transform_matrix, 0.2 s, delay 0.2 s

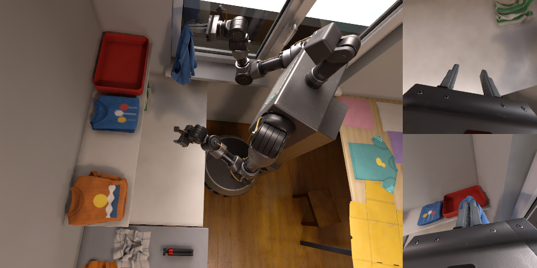R 590 -61 613, 89 34 -31, 36 -93 0, 4. L 410 285 220, 47 4 -88, 8 -100 0, 50. Base. Camera 235 658 1434, 6 -35 -93, -84 -52 14
right matrix: 0.292 0.356 0.888 0.590 0.112 -0.934 0.338 -0.061 0.950 0.001 -0.313 0.613; gripper: 0.004
left matrix: 0.880 0.082 0.468 0.410 0.071 -0.997 0.041 0.285 0.470 -0.003 -0.883 0.220; gripper: 0.050
base: 0.000 0.000 0.000

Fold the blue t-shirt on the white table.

right matrix: 0.290 0.353 0.889 0.590 0.112 -0.935 0.335 -0.062 0.950 0.002 -0.311 0.614; gripper: 0.006
left matrix: 0.880 0.079 0.468 0.410 0.069 -0.997 0.039 0.285 0.470 -0.002 -0.883 0.220
